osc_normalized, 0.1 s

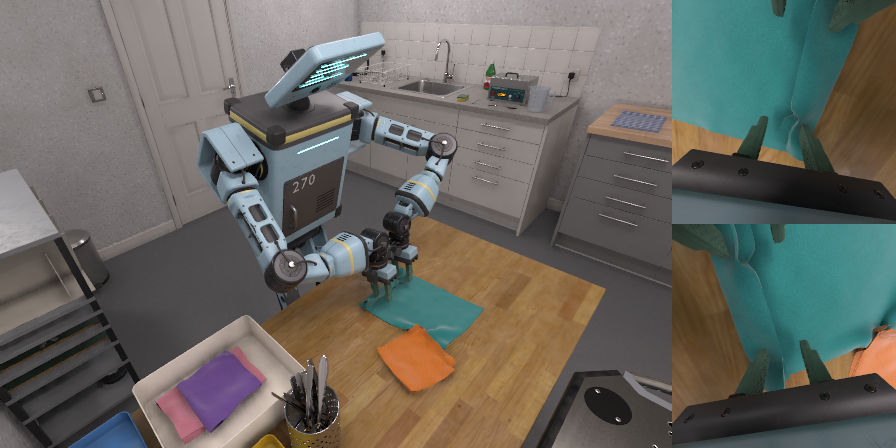R 376 9 789, 19 0 -98, 98 1 19, 44. L 369 134 789, 18 0 -98, -98 -1 -18, 44. Base. Camera 917 -710 1651, -61 58 -54, 71 70 -4

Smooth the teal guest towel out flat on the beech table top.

[0.013, 0.002, -0.006, 0.000, 0.000, 0.000, 0.20, 0.017, 0.003, -0.007, 0.000, 0.000, 0.000, 0.19, 0.000, 0.000, 0.000]
